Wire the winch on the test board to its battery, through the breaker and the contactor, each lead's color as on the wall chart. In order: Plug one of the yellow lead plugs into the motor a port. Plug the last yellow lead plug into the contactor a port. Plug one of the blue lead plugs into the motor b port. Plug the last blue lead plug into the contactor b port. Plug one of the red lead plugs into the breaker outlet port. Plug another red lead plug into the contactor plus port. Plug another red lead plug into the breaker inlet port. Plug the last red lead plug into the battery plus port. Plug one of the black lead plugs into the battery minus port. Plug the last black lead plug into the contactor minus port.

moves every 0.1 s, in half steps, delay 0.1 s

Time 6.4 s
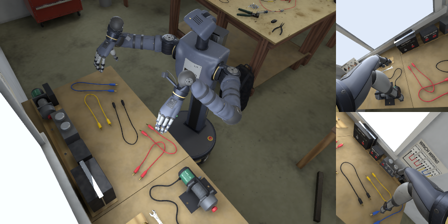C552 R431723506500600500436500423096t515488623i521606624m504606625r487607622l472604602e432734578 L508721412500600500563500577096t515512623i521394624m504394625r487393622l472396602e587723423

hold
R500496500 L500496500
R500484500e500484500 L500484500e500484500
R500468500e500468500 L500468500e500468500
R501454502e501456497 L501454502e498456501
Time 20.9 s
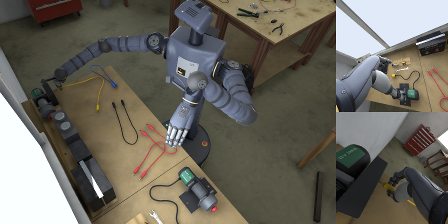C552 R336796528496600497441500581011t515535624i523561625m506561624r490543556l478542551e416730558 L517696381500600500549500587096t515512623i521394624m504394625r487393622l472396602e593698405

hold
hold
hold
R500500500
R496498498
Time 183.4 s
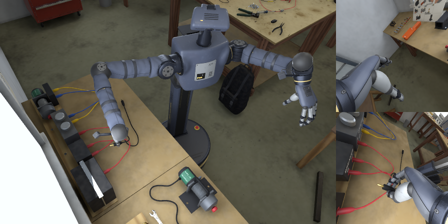C552 R449775411498599485481514597011t514532624i525556626m506559625r490543556l478542551e431698464 L645696408500600500465500594096t515512623i521394624m504394625r487393622l472396602e674698481

R530526453497482499500e515618467
R528524461497484499500e522576467
R530522460497484499500e524542466
R532532454497480499500e528536459
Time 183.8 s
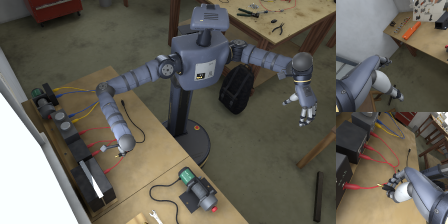C552 R456780401501599484467515593011t514532624i525556626m506559625r490543556l478542551e433723456 L644696407500600500465500594096t515512623i521394624m504394625r487393622l472396602e674698481

R533544444497474499500
R527548441499478498500e538536455
R518546446499484498500e536518459
R510538456e531510467
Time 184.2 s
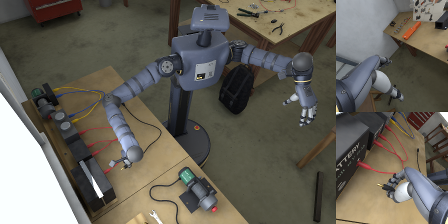C552 R462790388505599484453516587011t515532624i525556626m506558625r490543556l478542551e441732447 L644696407500600500465500594096t515512623i521394624m504394625r487393622l472396602e674698481

R508530467
R503520479
R501512487
hold
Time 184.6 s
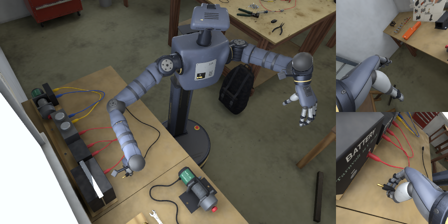C552 R464796382505599484451517585011t515532624i525556626m506558625r490543556l478542551e447735441 L645696408500600500465500594096t515512623i521394624m504394625r487393622l472396602e674698481

R500502500
hold
hold
R495498496t505518495i497488496m500494498
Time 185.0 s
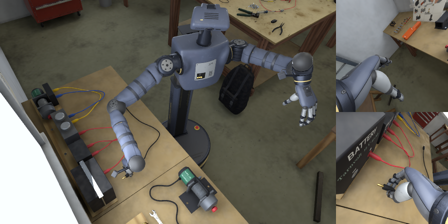C552 R464796381505598483451517585011t515532624i525556626m506558625r490543556l478542551e447735440 L644696408500600500465500594096t515512623i521394624m504394625r487393622l472396602e674698481

R488498491
R481498484498500501500
R475498478498502501500
R470498479499502503500
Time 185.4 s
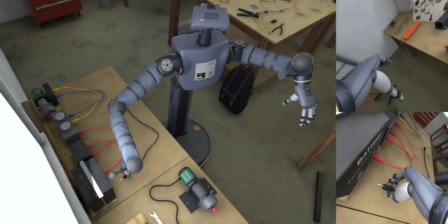C552 R460796379505598483451517585011t515532625i525556626m506559625r490543556l478542551e448735440 L644696408500600500465500594096t515512623i521394624m504394625r487393622l472396602e674698481

R468498480499502503500
R470498479498502501500
R470498479
R477500486
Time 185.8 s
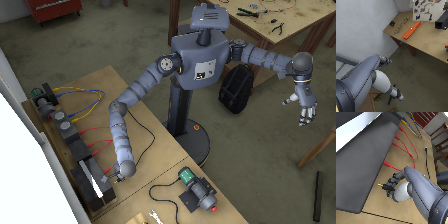C552 R454796374504598482452517586011t515532625i525556626m506559625r490543556l478542551e450735437 L644696408500600500465500594096t515512623i521394624m504394625r487393622l472396602e674698481

R486500492
R493500497
hold
hold
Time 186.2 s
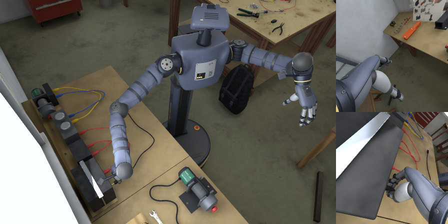C552 R451796372503598482452517586011t515532625i525556626m506559625r490543556l478542551e451735436 L644696408500600500465500594096t515512623i521394624m504394625r487393622l472396602e674698481

R499500498
R496500498
R495500496
R494500494
R496500493
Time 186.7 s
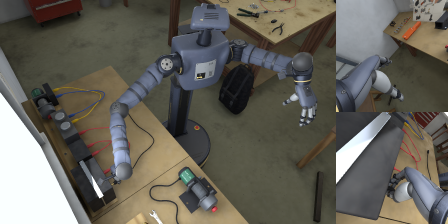C552 R450796372503598482452517586011t515532625i525556626m506559625r490543556l478542551e452735436 L644696408500600500465500594096t515512623i521394624m504394625r487393622l472396602e674698481

R497500495
R496500498
R498500497
hold
